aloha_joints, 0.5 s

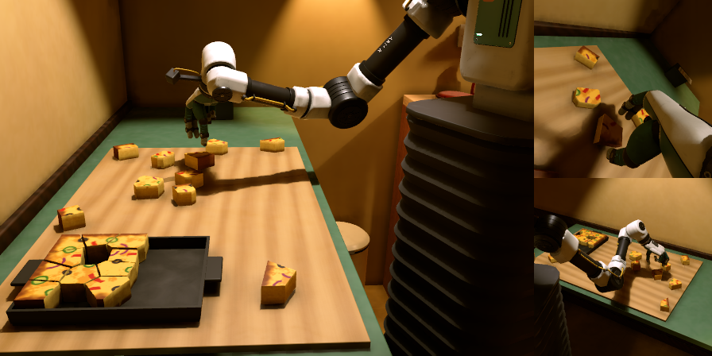R joints 20 30 86 -9 -99 75, 443 -530 96, 0 0 -100, 7 -100 0, 58, tips 15 11 125, 24 83 126, 6 83 126, -10 40 66, -21 40 59. Torso joints 422. Base. Camera 779 623 439, -39 -85 -36, -91 41 1
[0.352, 0.521, 1.502, -0.151, -1.735, 1.314, 0.60, 0.015, 0.011, 0.125, 0.024, 0.083, 0.126, 0.006, 0.083, 0.126, -0.010, 0.040, 0.066, -0.021, 0.040, 0.059, 0.422, 0.000, 0.000, 0.000]

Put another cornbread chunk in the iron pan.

[0.352, 0.526, 1.499, -0.146, -1.732, 1.315, 0.60, 0.015, 0.010, 0.125, 0.024, 0.083, 0.126, 0.006, 0.083, 0.126, -0.010, 0.040, 0.066, -0.022, 0.040, 0.059, 0.422, -0.003, -0.004, -0.007]
